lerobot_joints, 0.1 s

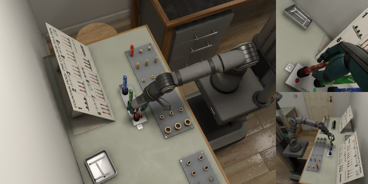R joints -55 21 -58 93 17 41 3, 559 48 960, -2 0 -100, 99 -14 -2, 21, tips 12 23 104, 18 56 105, 3 56 105. Torso joints 434. Base. Camera 776 476 2148, -19 -39 -90, -92 38 3
{"j1.pos": -54.7, "j2.pos": 21.3, "j3.pos": -58.4, "j4.pos": 92.9, "j5.pos": 16.6, "j6.pos": 40.5, "j7.pos": 2.8, "grip.pos": 26, "thumb_x.pos": 12.4, "thumb_y.pos": 22.8, "thumb_z.pos": 104.1, "index_x.pos": 17.6, "index_y.pos": 56.2, "index_z.pos": 105.1, "middle_x.pos": 2.9, "middle_y.pos": 56.4, "middle_z.pos": 105.2, "t1.pos": 433.8, "forward.pos": 0.0, "left.pos": 0.0, "turn_left.pos": 0.0}

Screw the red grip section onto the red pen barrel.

{"j1.pos": -31.5, "j2.pos": 18.0, "j3.pos": -39.2, "j4.pos": 90.1, "j5.pos": 37.4, "j6.pos": 46.8, "j7.pos": -44.9, "grip.pos": 26, "thumb_x.pos": 12.5, "thumb_y.pos": 22.7, "thumb_z.pos": 104.1, "index_x.pos": 17.6, "index_y.pos": 56.4, "index_z.pos": 105.2, "middle_x.pos": 3.0, "middle_y.pos": 55.8, "middle_z.pos": 105.2, "t1.pos": 433.8, "forward.pos": 0.0, "left.pos": 0.1, "turn_left.pos": 0.0}
